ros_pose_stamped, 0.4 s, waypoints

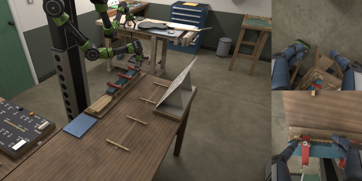R 449 229 983, 0 -1 -100, 21 -98 1, 90, tips 0 -59 145, 12 48 147, -12 48 146. L 80 703 1146, 0 0 -100, 87 50 0, 71, tips 0 45 145, 12 -43 146, -12 -44 146. Base. Camera 1128 -1089 1787, -39 72 -57, 88 48 2
right_pose: {position: {x: 0.4485, y: 0.2290, z: 0.9835}, orientation: {x: 0.994, y: 0.106, z: 0.000, w: 0.006}}
right_gripper: {position: 0.0900}
right_thumb: {thumb_x: 0.0000, thumb_y: -0.0591, thumb_z: 0.1446}
right_index: {index_x: 0.0115, index_y: 0.0482, index_z: 0.1467}
right_middle: {middle_x: -0.0115, middle_y: 0.0478, middle_z: 0.1461}
left_pose: {position: {x: 0.0796, y: 0.7028, z: 1.1461}, orientation: {x: -0.501, y: -0.865, z: 0.000, w: 0.002}}
left_gripper: {position: 0.0714}
left_thumb: {thumb_x: 0.0000, thumb_y: 0.0451, thumb_z: 0.1454}
left_index: {index_x: 0.0115, index_y: -0.0431, index_z: 0.1462}
left_middle: {middle_x: -0.0115, middle_y: -0.0438, middle_z: 0.1463}
base: {forward: 0.0000, left: 0.0000, turn_left: 0.000}

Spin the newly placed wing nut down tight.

right_pose: {position: {x: 0.4592, y: 0.2236, z: 0.9843}, orientation: {x: 0.995, y: 0.104, z: 0.001, w: 0.006}}
right_gripper: {position: 0.0745}
right_thumb: {thumb_x: 0.0000, thumb_y: -0.0475, thumb_z: 0.1456}
right_index: {index_x: 0.0115, index_y: 0.0474, index_z: 0.1462}
right_middle: {middle_x: -0.0115, middle_y: 0.0478, middle_z: 0.1460}
left_pose: {position: {x: 0.0786, y: 0.7005, z: 1.1473}, orientation: {x: -0.501, y: -0.865, z: 0.000, w: 0.002}}
left_thumb: {thumb_x: 0.0000, thumb_y: 0.0456, thumb_z: 0.1449}
left_index: {index_x: 0.0115, index_y: -0.0435, index_z: 0.1462}
left_middle: {middle_x: -0.0115, middle_y: -0.0434, middle_z: 0.1462}
